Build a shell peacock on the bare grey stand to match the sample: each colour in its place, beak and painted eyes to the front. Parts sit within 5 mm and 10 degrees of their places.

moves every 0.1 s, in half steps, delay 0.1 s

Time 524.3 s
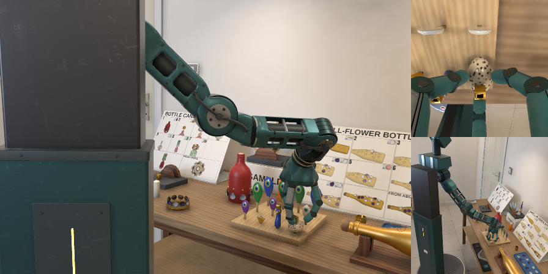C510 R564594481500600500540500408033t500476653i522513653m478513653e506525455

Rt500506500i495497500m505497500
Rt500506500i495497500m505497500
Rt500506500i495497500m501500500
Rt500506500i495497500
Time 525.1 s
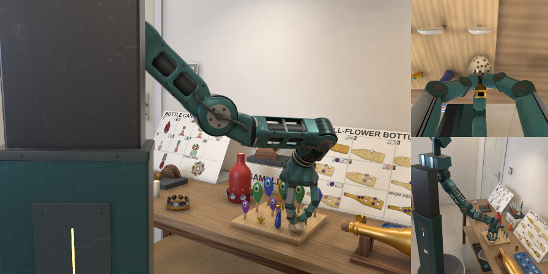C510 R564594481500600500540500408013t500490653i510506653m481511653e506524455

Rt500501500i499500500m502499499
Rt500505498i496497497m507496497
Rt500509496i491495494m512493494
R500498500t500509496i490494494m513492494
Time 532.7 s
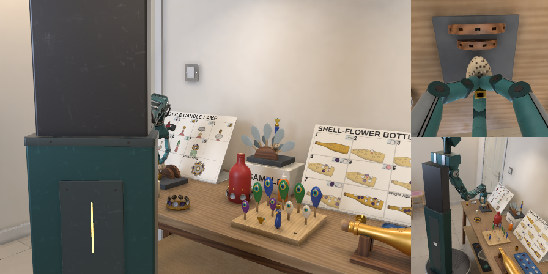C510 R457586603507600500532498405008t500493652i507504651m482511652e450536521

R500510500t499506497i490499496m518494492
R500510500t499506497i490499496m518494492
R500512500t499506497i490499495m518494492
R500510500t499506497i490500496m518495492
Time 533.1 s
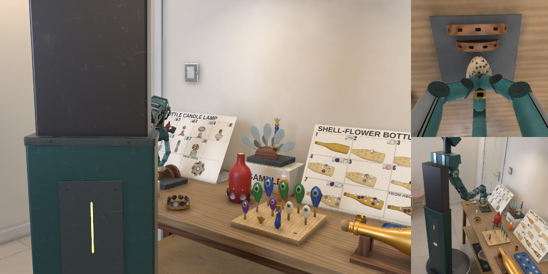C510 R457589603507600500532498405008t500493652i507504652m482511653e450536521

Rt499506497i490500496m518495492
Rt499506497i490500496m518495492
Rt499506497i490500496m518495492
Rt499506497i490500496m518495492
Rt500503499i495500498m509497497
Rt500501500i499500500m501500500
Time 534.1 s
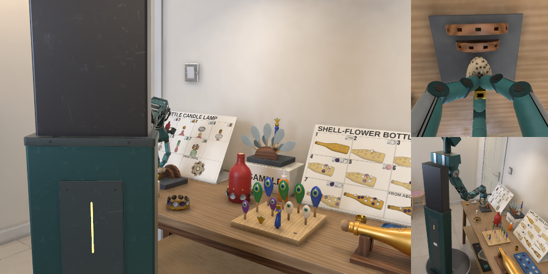C510 R457589603507600500532498405012t500491652i508505652m479512653e450536521

Rt500488500i511507500m493504499
Rt500484501i518511500m489506500
Rt500485501i514508501
Rm496502500
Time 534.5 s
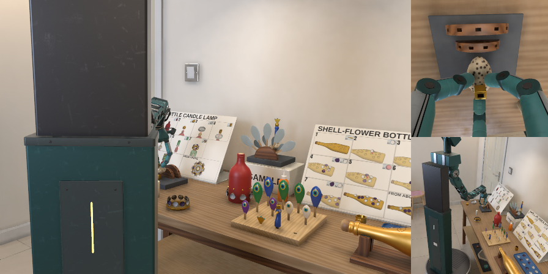C510 R457589603507600500532498405037t500477652i521512652m471516653e450536521

Rm501500500
Rm503498500
R500494500m504498500
R500482500m504498500
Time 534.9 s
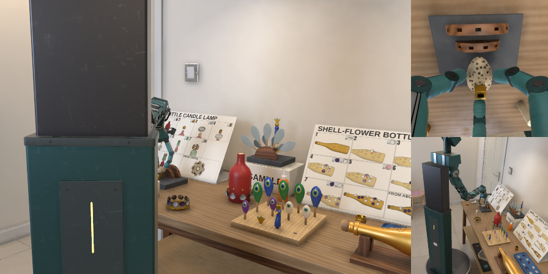C510 R457589603507600500532498405045t500471653i526515652m471517653e450536521

R503474490
R509470478
R521470457498500499500
R533474434
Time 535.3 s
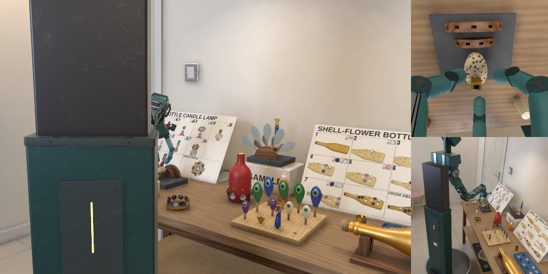C510 R458583599507600500532498405042t500471653i526515652m474515653e451538517

R542478416496498498500t500502500i499499500m501499500
R549482408495498497500t500505498i495497498m505497498
R554484407495498497500t500503500i498499500m502499500
R558488408495498497500t500502499i498499499m502499499
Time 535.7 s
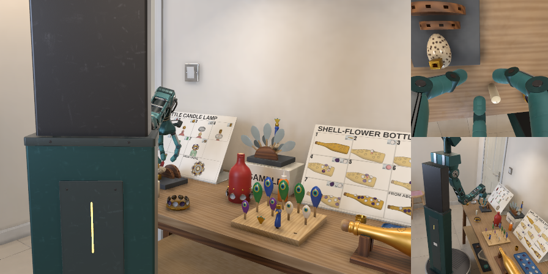C510 R467579581508600498533496406036t500474652i523513652m477513652e453544504

R559490411496500495500t500505498i494497498m506497498
R561490410496500495500t500501500i500500501m501500500
R565490412495498497500t500503499i497498499m504498499
R569490417493498496500t500497502i502501502m498501502
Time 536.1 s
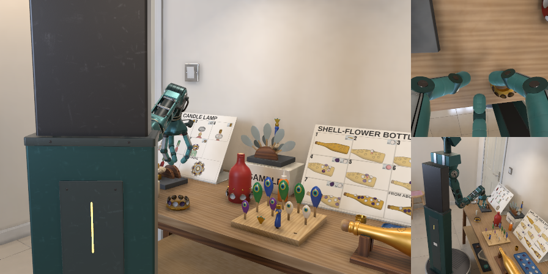C510 R480576561511599496534493406030t500477651i521512652m480512651e454547492

R573492419493498496500i501501501
R574492421495498497500t500497501
R577492423495498497500t500499500
R579494424494500494500
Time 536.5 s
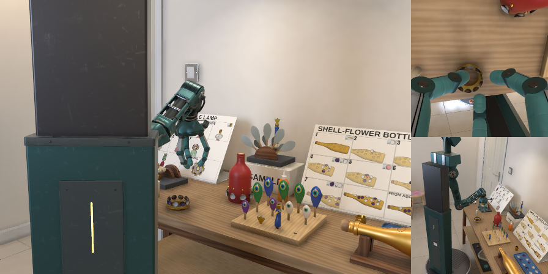C510 R496574543513599494535490407034t500475653i522512652m478512653e457548487

R584494431497500494500
R589494439499500493500
R594494446500502491500
R596496451498504490500
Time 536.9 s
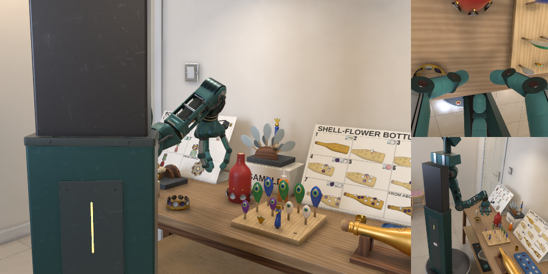C510 R514573528517598493534487407034t500475653i522512652m478513653e463547486

R596498451498504490500
R595500449498502492500
R593502448495500493500
R593506445494498494500
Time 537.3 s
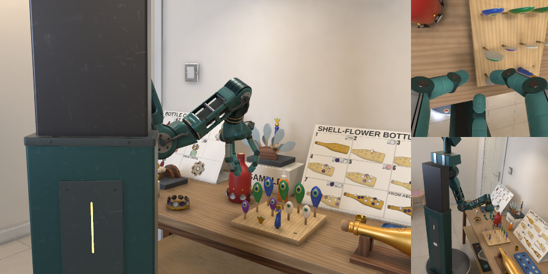C510 R536572517523597491532484407034t500475653i522512652m478513653e475544485

R591512444492496498500
R591518444491494504500
R591524449491494504500
R592526454492496502500
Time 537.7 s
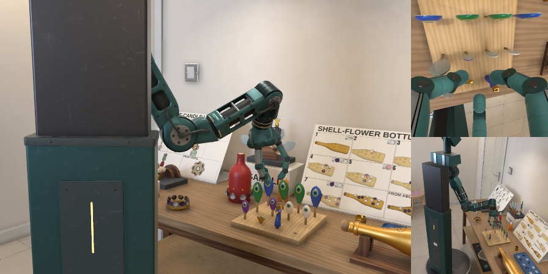C510 R556576504522597487535479409034t500475653i522512652m478513653e490536484

R585532464
R574536476498498499500
R552536487499498497500
R526530493
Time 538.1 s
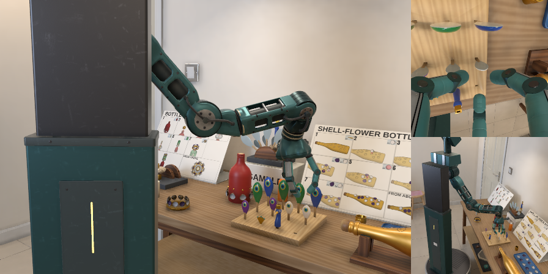C510 R573583497521596484537477410034t500475653i522513652m478513653e503526482

R510520498499500497500
R502508501
hold
hold
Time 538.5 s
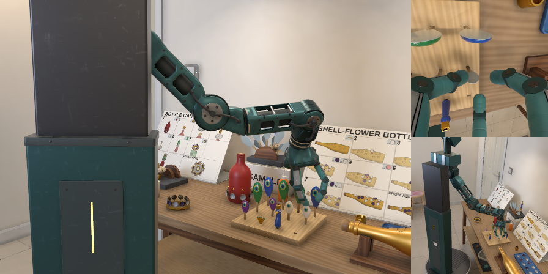C510 R576587496522596484537476410034t500475653i522513652m478513653e504526482

hold
R499508502
R499516502
R498526504
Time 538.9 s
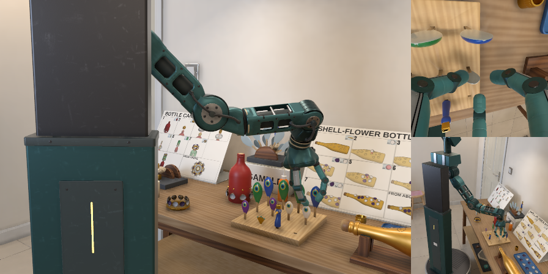C510 R575588496522596484537476410034t500475653i522513652m478513653e504526482

R497534505
R498530504
R499518502
R499508502
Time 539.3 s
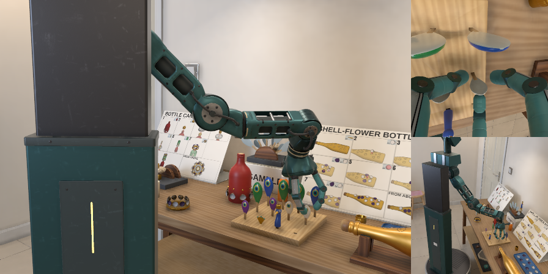C510 R575594497522596483537476410034t500475653i522513652m478513653e504525483

hold
hold
Rt500503500i498499500m503498500
Rt500505500i496498500m505497500
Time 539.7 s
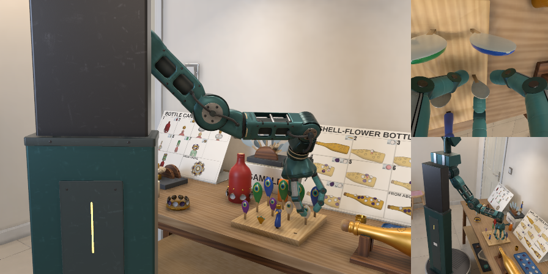C510 R575595497522596484537476410033t500475653i521512652m479512653e504525483

Rt500505500i496497500
Rt500505500i496497500m505497500
Rt500505500i496497500m505497500
Rt500505500i495497500m505497500
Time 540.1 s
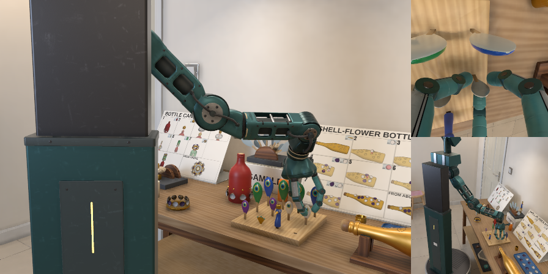C510 R575595497522596484537476410020t500482653i516509653m485509653e504525483

Rt500505500i495497500m505497500
Rt500505500i495497500m505497500
Rt500505500i495497500m501499499
Rt500505500i495497500
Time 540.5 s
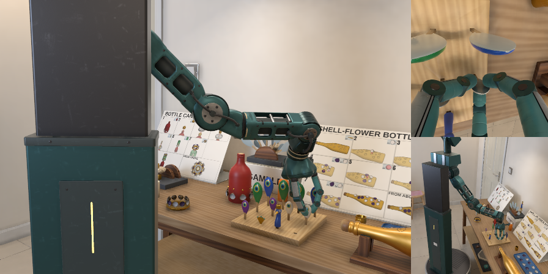C510 R575595497522596484537476410010t500488653i511507653m488507654e504525483

Rt500503498i495497497m508496496
Rt500507495i490494493m516491492
Rt500509494i488494491m519489489
Ri489494493m517490491
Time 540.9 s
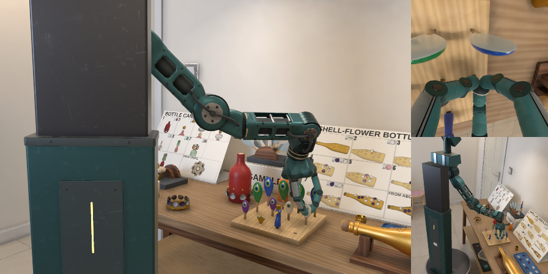C510 R575595497522596484537476410004t500491651i508505651m489507653e504525483

Rt500507496m517490490
Ri490495494
Ri490495494
R500498500i490495494
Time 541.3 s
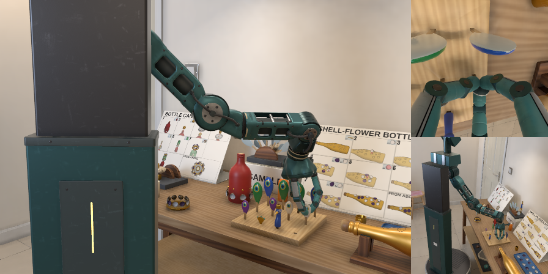C510 R575595497522596484537476410004t500491651i508505651m489507653e504525483

R500488500i489496494
R500478500i489496494
R496464500i489496494
R487454500501502503500i489496494
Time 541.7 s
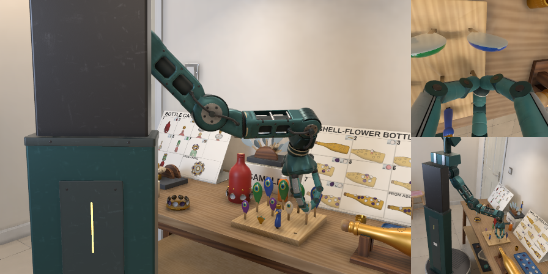C510 R575590497522596484537476410004t500492651i508505651m489507653e503526483

R463454501503502506500i488496493m518489489
R441460505505500507500t499508496i486495492m520488487
R423472509509502509500t499510495i485494491m522487486
R415480516511504508500t499510495i484494490m523486485
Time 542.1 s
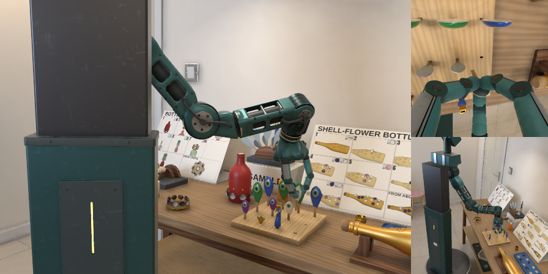C510 R563581498518598488537482409003t500492651i508504651m489506653e495533482

R414484529515508506500t499510495i484494490m522487486
R416484544520512506500t499509495i484494490
R415484552520510509500t499509495i484495491
R414486556518506512500t499509495i484495491
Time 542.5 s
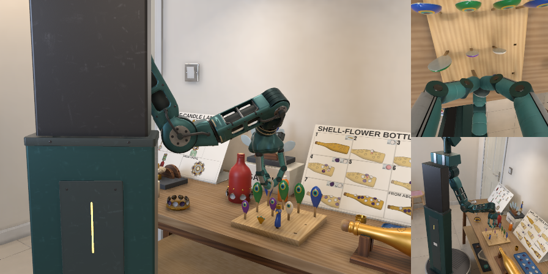C510 R545577508513599500531496405003t500492651i507504651m489506653e481541481

R414486559518504517500t499509495i484495491
R416486560516502520500t499509495i484495491
R417488558514498521500t499509495i484496491
R417488558511494522500t499509495i484496491
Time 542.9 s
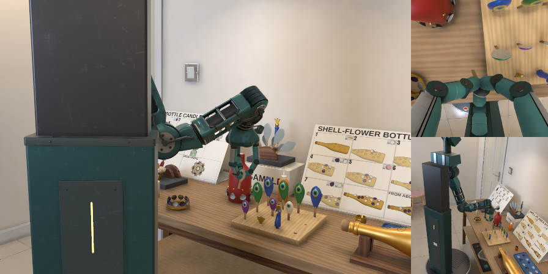C510 R526574521501599512530511405003t500492651i507504651m489507653e472545482

R415488557508492523500t499509495i484496491
R415492557506490523500t499509495i484496491m522487485
R422494558504490522500t499509495i484496491
R429496562505492521500t499509495i484496491
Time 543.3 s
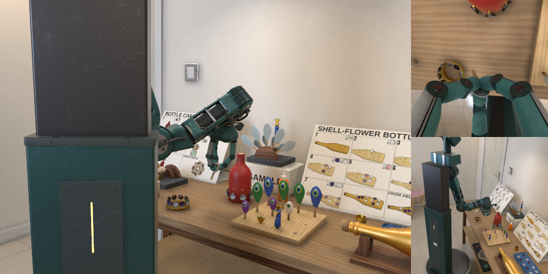C510 R507572534483597515533520408003t500492651i507504651m489507653e467546485

R439498572508496518500t499509495i484497491
R449500584509498516500t499507496i486498492m521488486
R457504593510500515500t499509495i484497491m523487485
R463508596511502513500t499509495i484497491
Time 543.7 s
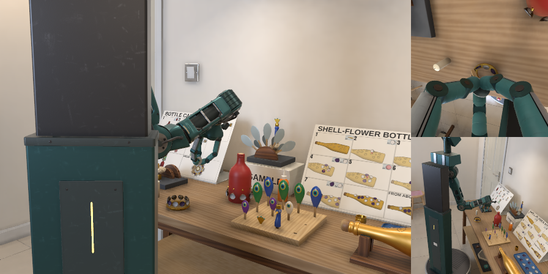C510 R495572552471594520532530410003t500492651i507504651m489507653e466546490

R466514598511502513500t499508495i484497491
R471518598510502510500t498508495i484498491
R473522597509502509500t498508496i484498492
R475526598509502509500t498508496i484498492
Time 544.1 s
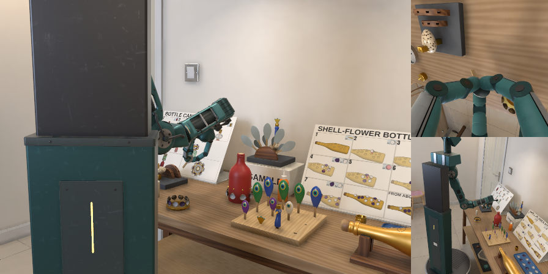C510 R488576574463589526529538412003t500492650i507504651m489507653e468543498

R477530599510502507500t498508496i484498492m523486484
R477534594508502506500t498508496i484498492
R477536578506500506500t498508496i484498492
R477534560505500503500t498508496i484499492
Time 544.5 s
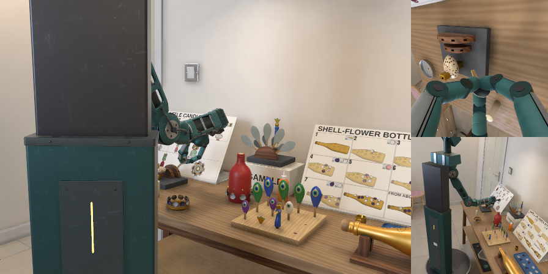C510 R482583593458585530526543414003t500493651i507504651m489506653e471538509

R483528541504502500500t498507496i484499492
R488518523t498507496i484499492
R494510508t498505497i487501494m521488486
R499502502t499503498i490501496m518489488
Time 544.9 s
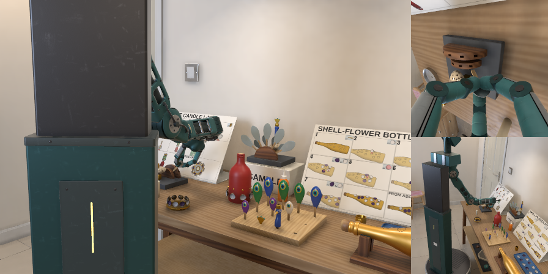C510 R479587600458585532525545414003t500492651i507504651m489507653e471537512

Rt499503498i490501496
Rt499504498i490501496m519489488
Rt499504498i490501496
R500504504499500502500t499504498i490501496
R498506508498498504500t499504498i490501496
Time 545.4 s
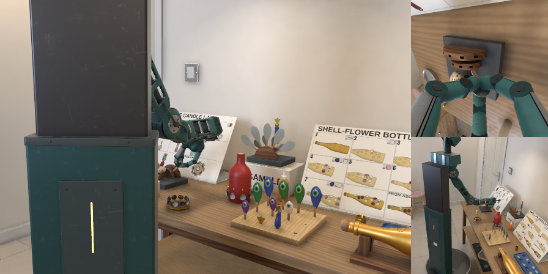C510 R479588600458585532525545414003t500492651i507504651m489507653e471536513

R497504510498498504500t499504498i490501496m519488487
R495506509t499504498i490501496
R494508506t499504498i490501496
R493508505t499504498i490501496
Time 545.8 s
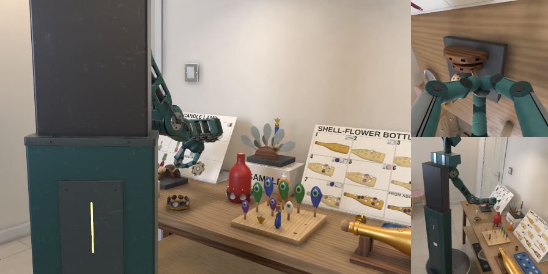C510 R478589602455584531525544414003t500492651i507504651m489506653e472535515

R493506505t499504498i490501496
R493506505t499504498i490501496
R494508506t499504498i490501496
R494508506t499504498i490501496
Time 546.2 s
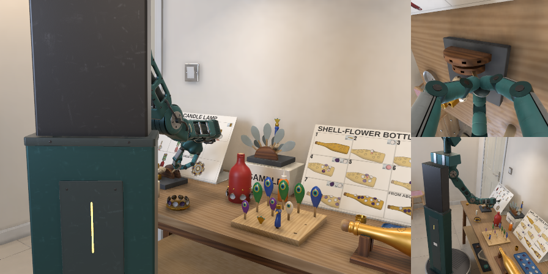C510 R477591603456584531525544414003t500492651i507504651m489506653e472534516

R493508505t499504498i490501496
Rt499504498i490501496
R497502501t499504498i490501496
Rt499504498i490501496
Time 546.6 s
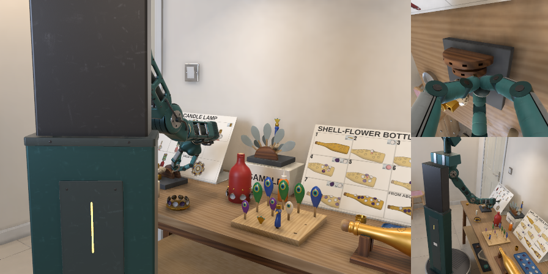C510 R476592604456584531525545414003t500492651i507504651m489506653e471534517

Rt499504498i490501496
Rt499504498i490501496m519489488
Rt499502499i495501498m510494494
Rt500499500i499500500m501500500
Ri501500500m499500500
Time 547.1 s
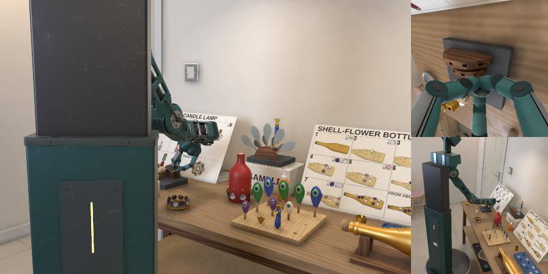C510 R476592603456584531525545414005t500492651i508504651m488507653e471534517

Rt500498500i502501500m499500500
Rt500498500i502501500m499500499
Rt500497500i503502500m499501499
Rt500490501i509505501m494504499
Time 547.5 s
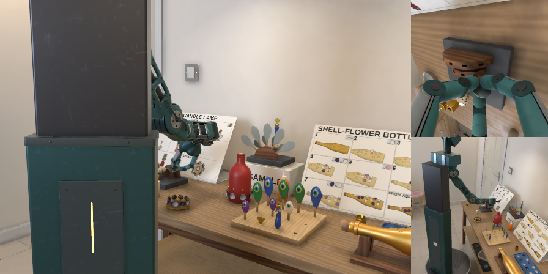C510 R475592604456584531525545414009t500489651i510506651m486508653e471534517

Rt500489501i510506501m493504499
Rt500491501m495503500
Rt500496501
hold
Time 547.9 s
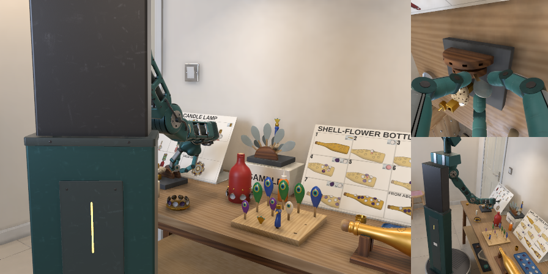C510 R475592604456584531525545414029t500477652i520511652m480512652e471534517

hold
R503494499
R505486498
R510478485498500499500
R515474467496500495500
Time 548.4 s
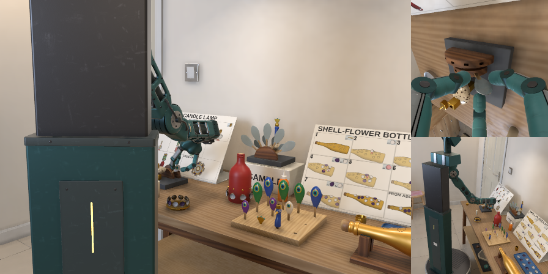C510 R477589602456584530525544414030t500477652i520511652m480512653e471535515

R520476445492500489500
R527480424490498485500
R532484410487498482500t500497500i502501500m498501500
R535490405485498481500
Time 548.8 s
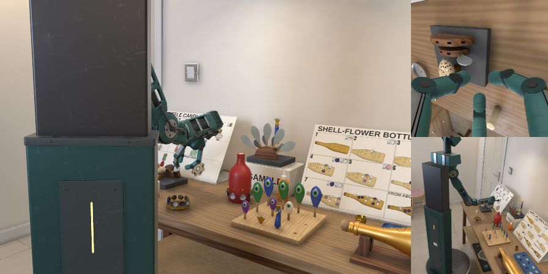C510 R482585587465591524530535411031t500477652i520512652m479512653e468541505

R536494406486498479500t500498500
R538494407484498478500
R538494407484498478500
R542494409484498478500
